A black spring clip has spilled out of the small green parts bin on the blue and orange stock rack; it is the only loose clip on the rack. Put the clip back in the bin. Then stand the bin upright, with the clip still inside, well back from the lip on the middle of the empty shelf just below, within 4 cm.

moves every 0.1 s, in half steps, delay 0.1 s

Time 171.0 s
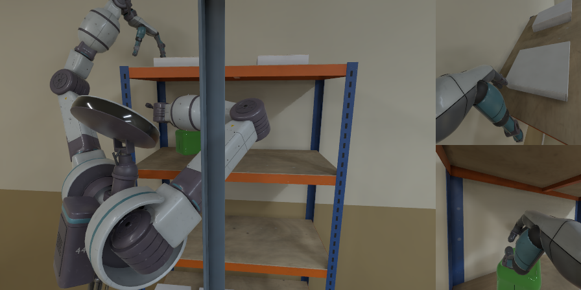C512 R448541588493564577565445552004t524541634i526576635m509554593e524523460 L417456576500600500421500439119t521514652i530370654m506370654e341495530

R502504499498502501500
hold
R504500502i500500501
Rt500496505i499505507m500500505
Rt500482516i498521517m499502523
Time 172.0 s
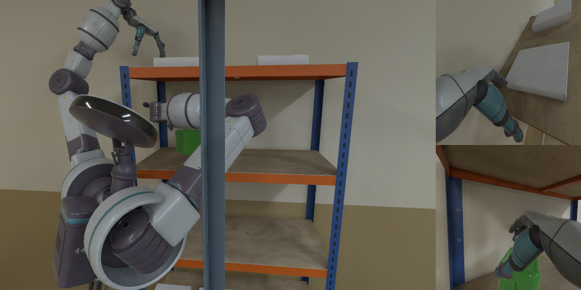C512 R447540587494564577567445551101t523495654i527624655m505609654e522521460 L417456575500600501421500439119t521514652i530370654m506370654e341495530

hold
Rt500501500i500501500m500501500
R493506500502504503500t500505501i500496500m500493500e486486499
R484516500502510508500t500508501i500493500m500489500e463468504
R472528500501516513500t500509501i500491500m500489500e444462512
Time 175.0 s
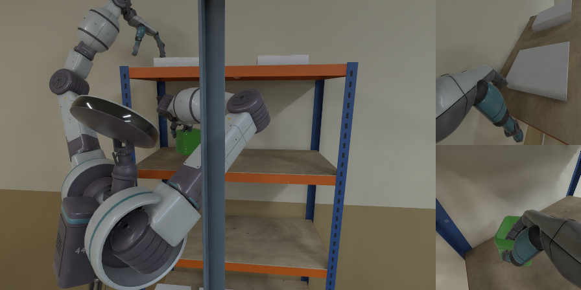C512 R446558581465578552582498557014t522539653i530574655m506574655e524517455 L417456575500600500421500439119t521514652i530370654m506370654e341495530

Rt499504500i500494500m500494500
Rt499504500i500494500m500494500
Rt500505500i500494500m500495500
Rt500505500
Rt501505498i500496498m500498498
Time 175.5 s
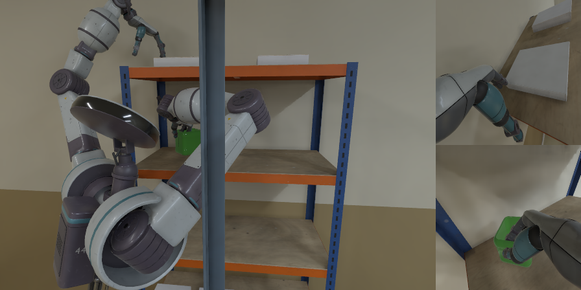C512 R446558581465578552582498557003t521544654i530567655m506567655e524517455 L417456575500600500421500439119t521514652i530370654m506370654e341495530

Rt501513495i500492496m500496497
Rt502520492i499487494m501493496
Rt502521493
Ri499486495
Rm500493497
Ri500486494
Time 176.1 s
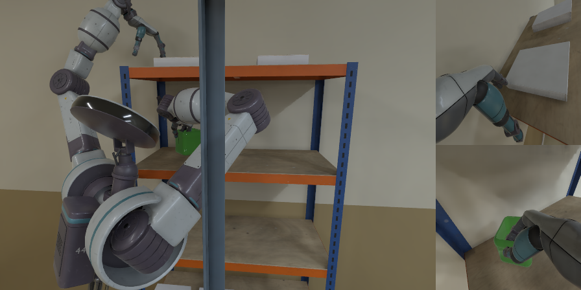C512 R446558581465578552582498557000t521546653i529566655m506566654e524517455 L417456575500600500421500439119t521514652i530370654m506370654e341495530

hold
R502494492500498500500
R505482481500496500500
R510474459500490500500
R517476434500484500500
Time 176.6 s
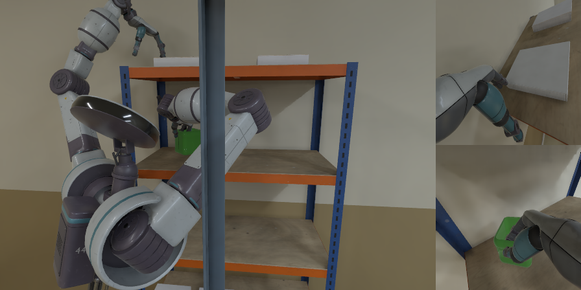C512 R446556579464578551581498559000t521546653i529566654m506566654e526516451 L417457576500600500421500439119t521514652i530370654m506370654e341495530

R524480411501478502500
R529482392501472502500e578518404
R532486378500468500500e585530393
R531488369498466501500e587544388
R532494367498464501500e584558387
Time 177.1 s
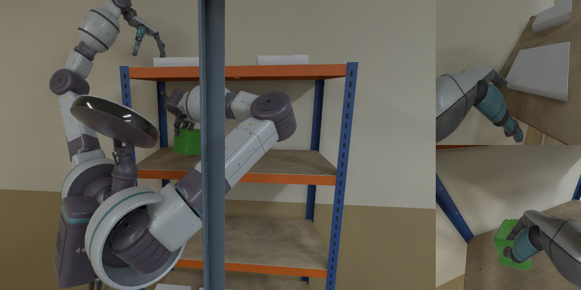C512 R452551556455578544568498573000t521546653i529566655m506566655e542520433 L417456575500600500421500439119t521514652i530370654m506370654e341495530

R531494365500462500500e578564381
R531498365498462501500e570572383
R534498366498462501500e559576385
R535496367497462499500
R532500367497462499500
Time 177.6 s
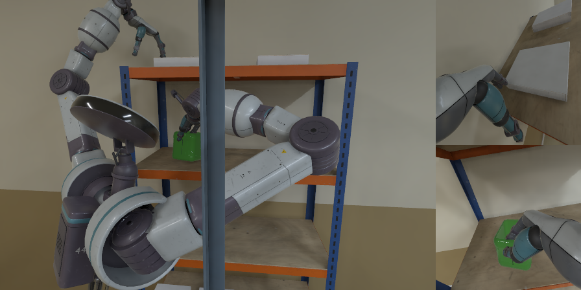C512 R459550521444578529542497591000t521546653i529566655m506566655e561536403 L417456575500600500421500439119t521514652i530370654m506370654e341495530

R532504367498462501500
R536506369498460501500e528592395
R540510371498460501500e519592400
R542512375498462501500e511588405
R541520385497464499500e505584415
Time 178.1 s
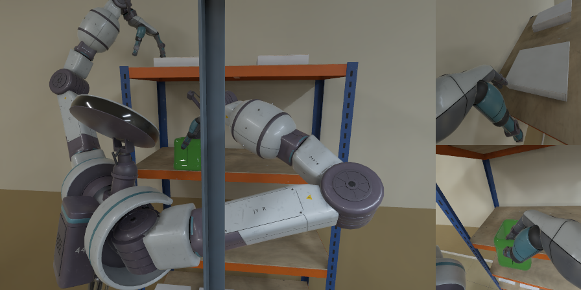C512 R468551487438578510511497599000t521546653i529566655m506566655e569558376 L417456575500600500421500439119t521514652i530370654m506370654e341495530

R541524396497466499500e498576427
R541532417496470500500e494568436
R544546437496474500500e493564446
R544562457496478500500e492560451
R546584472497482499500e489562455
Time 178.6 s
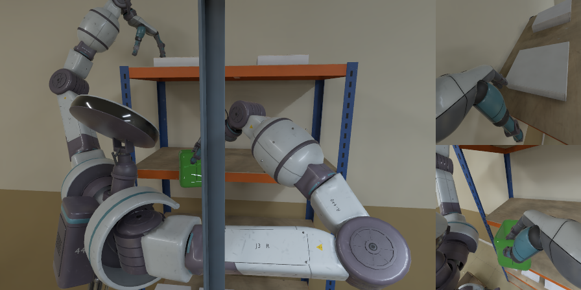C512 R480560460438578492484497599000t521546653i529566655m506566655e568580353 L417456575500600500421500439119t521514652i530370654m506370654e341495530

R545604489497486499500e487562459
R539622507e487560463
R531630521497500499500e488554472
R524634532497504499500e490552480
R520630542499508498500e492548491
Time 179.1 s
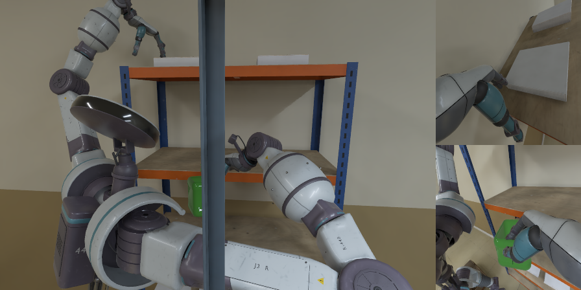C512 R490589461438578486477499597000t521546653i529566655m506566655e565596344 L417456575500600500421500439119t521514652i530370654m506370654e341495530

R520628549501510497500e495548499
R518626554501512497500e500550507
R519622563501514497500e503548517
R520616572502518499500e504548530
R521608581503520498500e505548539
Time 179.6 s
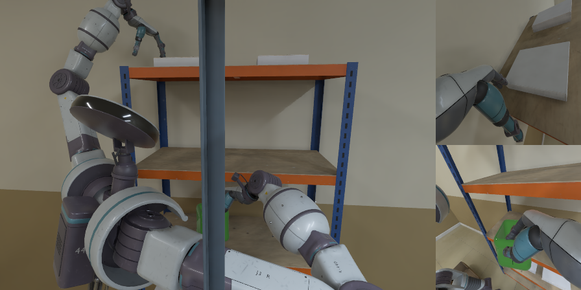C512 R494619473437577490485500599000t521546653i529566655m506566655e565606346 L417456575500600500421500439119t521514652i530370654m506370654e341495530

R521600590503522498500e508548551
R523590601502524496500e509544562
R524580609502526496500e510542571
R526568617503526498500e508540579
R528554621503528498500e507536586
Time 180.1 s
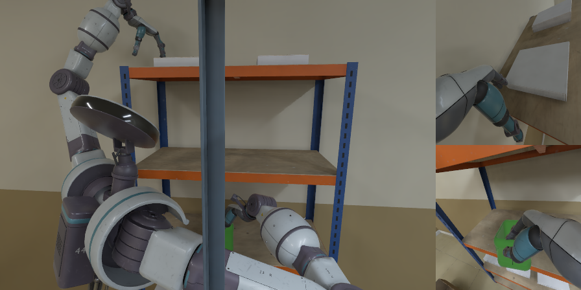C512 R499644497437578502503500600000t521546653i529566655m506566655e567618361 L417456575500600501421500439119t521514652i530370654m506370654e341495530

R531538626503530498500e507530594
R531520626503528498500
R531508619503526498500
R528508605501524497500
R523516589501522497500
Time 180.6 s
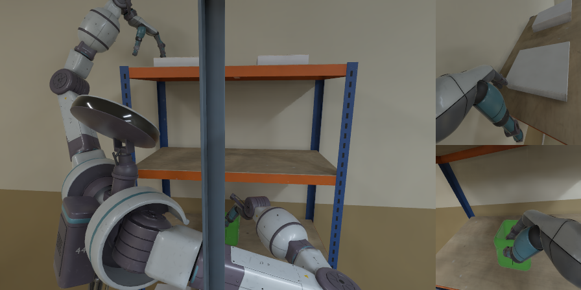C512 R506654528439578516525499597000t521546653i529566655m506566655e568626384 L417456576500600501421500439119t521514652i530370654m506370654e341495530

R518526569502516499500
R512536547503512498500t501519493
R509534527
R505528513502504499500
R503518505
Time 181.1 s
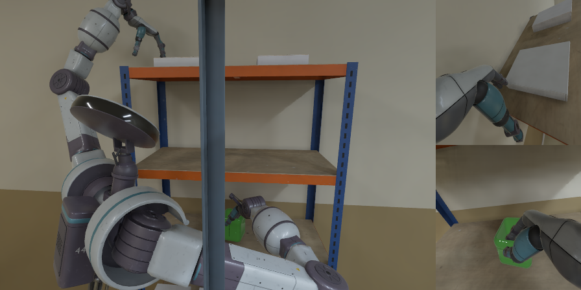C512 R510662544442578523536499593000t521546653i529566654m506566654e566631396 L417457576500600500421500439119t521514652i530370654m506370654e341495530

hold
R498508501
hold
R501502502500500500500
hold
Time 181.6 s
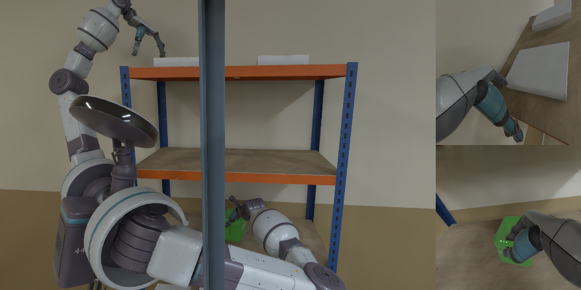C512 R510663545442578524536498593000t521546653i529565654m506565654e565632396 L417456575500600500421500439119t521514652i530370654m506370654e341495530

hold
hold
hold
R500500500
hold
hold
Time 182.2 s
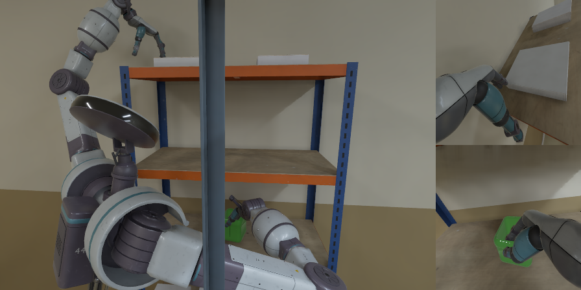C512 R510663545442578524536498593000t521546653i529565654m506566654e565632396 L417456575500600500421500439119t521514652i530370654m506370654e341495530

hold
R501502502t501513496i500492497m500496498
R501504502t500503499i500498499m500499499
R501506502t500499500i500501500m500501500
hold
R499506503t500499500i500501500m500501500
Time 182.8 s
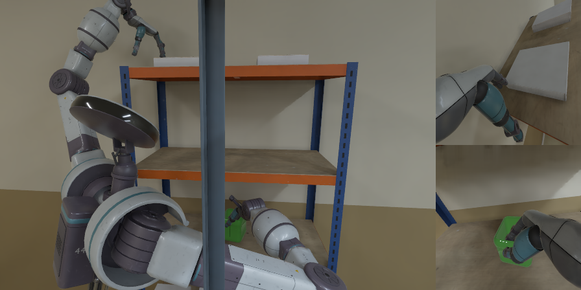C512 R511663545442578524536498593002t521544653i529566654m505567654e565633396 L417456575500600501421500439119t521514652i530370654m506370654e341495530

Ri500501500m500501500
R500500500t500497500i500504500m500504500
Rt500493500i500509500m500510500
Rt500490500i500512500m500512500
Rt500489500i500513500m500513500
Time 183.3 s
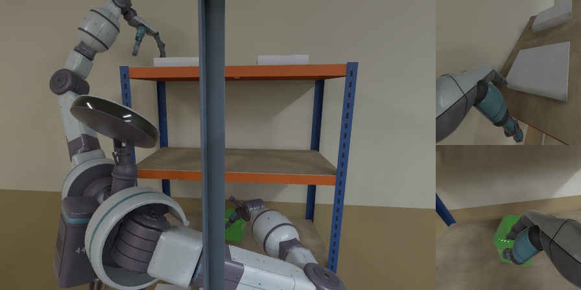C512 R510664545442578524536498593010t521540653i529571654m505571654e565633396 L417456575500600500421500439119t521514652i530370654m506370654e341495530

Rt500489500i501512500m500512500
Ri501509500m500509500
Rt500497500
hold
R500494500
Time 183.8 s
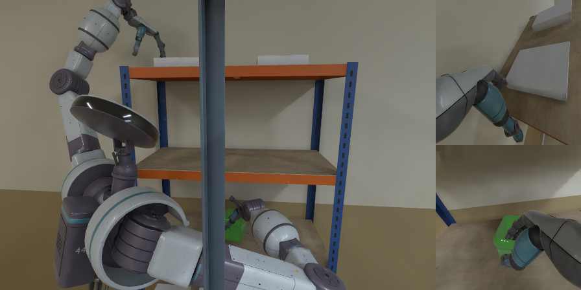C512 R511664545442578524536498593040t521527653i530588654m505588654e565633396 L417456575500600500421500439119t521514652i530370654m506370654e341495530

R500476500
R502456499503502501500
R503444493505502501500
R503446486508502502500
R506454478515502502500
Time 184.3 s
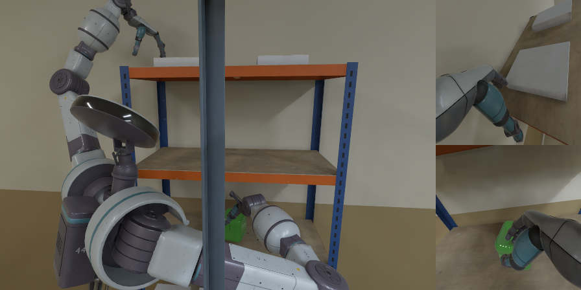C512 R511655544442577527537496593040t521527653i530588654m505589654e566630395 L417456576500600500421500439119t521514652i530370654m506370654e341495530

R509466472521502504500
R507482465524500504500
R506486464525502506500
R504484465522502506500
R501468471518500503500
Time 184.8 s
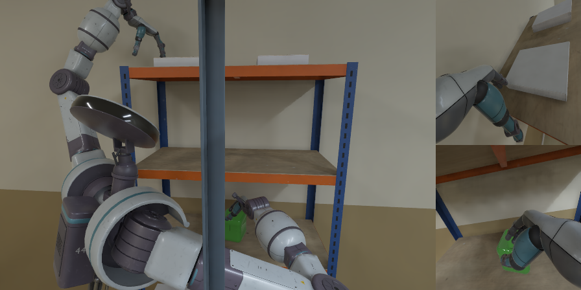C512 R513647537440569541540481590040t521527653i530588654m505589654e565634379 L417456575500600500421500439119t521514652i530370654m506370654e341495530

R500448477514500501500
R498436480510500501500
R496432486506498499500
R498442492
R498466497
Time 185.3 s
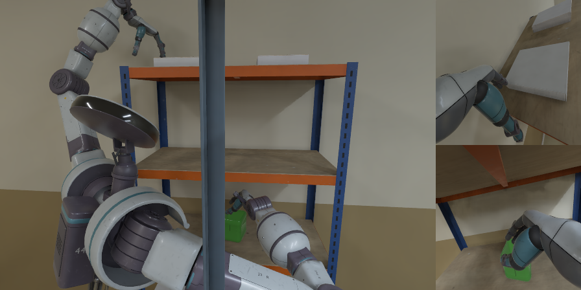C512 R512632532440565548539472588040t521527653i530588654m505589654e566629375 L417456575500600500421500439119t521514652i530370654m506370654e341495530

hold
R500500500
hold
hold
hold
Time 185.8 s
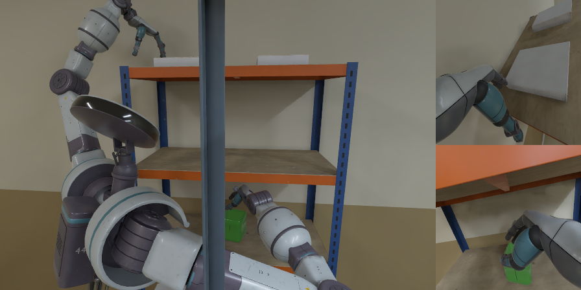C512 R512630532440565547539472588040t521527653i530588654m505589654e566628375 L417456575500600500421500439119t521514652i530370654m506370654e341495530

hold
hold
hold
hold
hold
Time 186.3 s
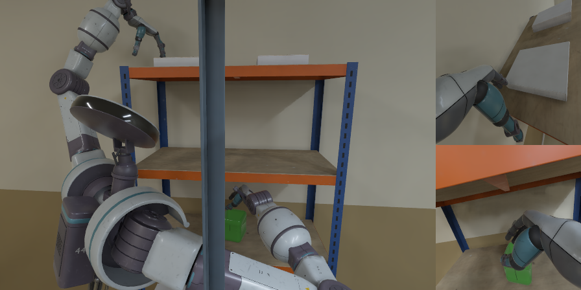C512 R512630532440565547539472588040t521527653i530588654m505589654e566628375 L417456575500600500421500439119t521514652i530370654m506370654e341495530

hold
hold
hold
hold
hold
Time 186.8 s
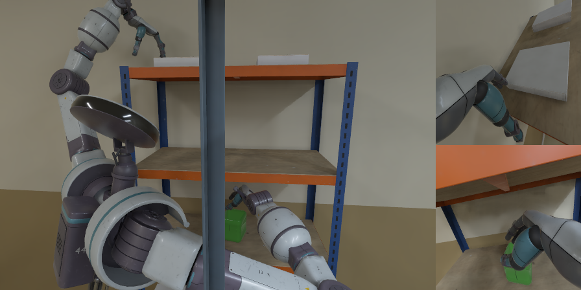C512 R512630532440565547539472588040t521527653i530588654m505589654e566628375 L417456575500600500421500439119t521514652i530370654m506370654e341495530

done
